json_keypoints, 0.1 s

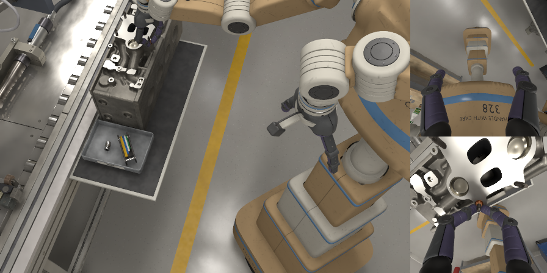R 375 -625 1103, 4 -3 -100, -98 -20 -4, 4, tips 0 -10 146, 0 11 145. L 313 -23 1416, -18 0 -98, 0 -100 0, 126, tips 0 75 146, 0 -74 147. Camera 681 192 2117, -25 -39 -88, -86 50 2
{"right": {"points": [370.2, -621.5, 1222.7, 386.8, -622.2, 1103.2, 363.6, -626.9, 1102.4], "thumb": [0.0, -9.7, 145.7], "index": [0.0, 10.5, 145.4]}, "left": {"points": [334.7, -23.1, 1534.3, 312.9, -96.0, 1416.2, 313.0, 50.1, 1416.3], "thumb": [0.0, 74.6, 146.0], "index": [0.0, -74.1, 146.5]}}

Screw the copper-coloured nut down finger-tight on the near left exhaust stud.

{"right": {"points": [371.5, -624.2, 1222.6, 385.6, -632.4, 1103.3, 366.8, -625.8, 1102.3], "thumb": [0.0, -0.2, 141.5], "index": [0.0, -2.8, 139.2]}, "left": {"points": [336.0, -23.4, 1534.0, 314.1, -96.3, 1415.9, 314.2, 49.8, 1416.1]}}
